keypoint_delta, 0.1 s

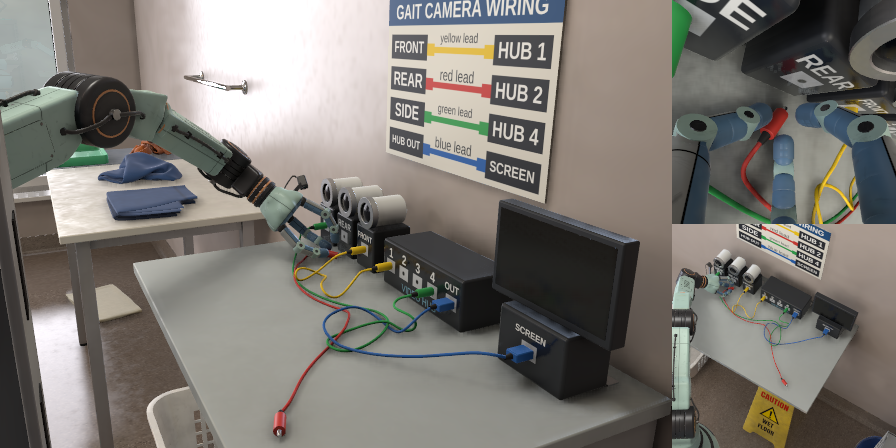R -18 398 1174, 78 62 -12, 17 -39 -90, 22, tips 0 -19 147, 16 10 146, -17 9 147. Base. Camera 427, 0 29 96, 100 0 0

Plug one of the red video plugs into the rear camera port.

R501506501500500498499500498t500500500i501500500m500500500 B500500500
